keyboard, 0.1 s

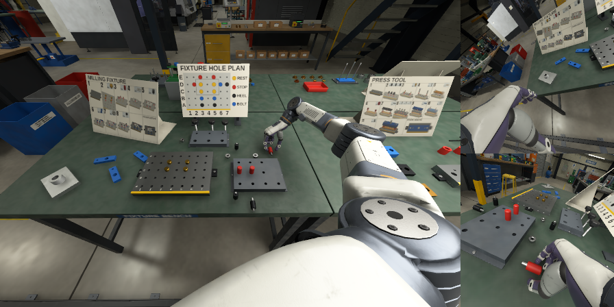R 206 538 543, 1 93 -38, -100 0 -3, 19, tips 15 23 124, 15 70 125, 6 43 74, -10 41 66, -21 39 60. L -579 280 24, 0 100 0, 47 0 -88, 96, tips 15 12 123, 21 -106 124, 4 -106 125, -13 -107 122, -28 -104 102. Base. Head -28 47. Camera 1416, 0 73 69, 100 0 0

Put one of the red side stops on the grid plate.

-
